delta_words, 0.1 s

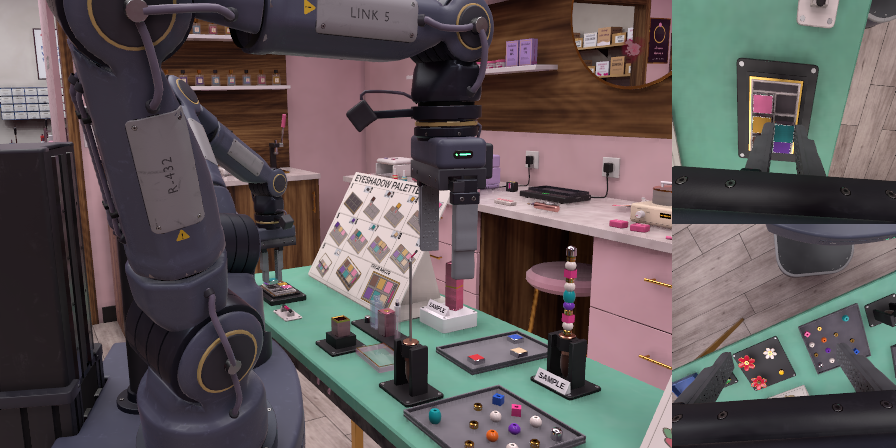R 110 158 641, 0 100 0, -12 0 99, 110. L -160 401 1432, 0 100 0, -89 0 -45, 21. Base. Camera 451, 0 19 98, 100 2 0

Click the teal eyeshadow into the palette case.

L down 4 close 5
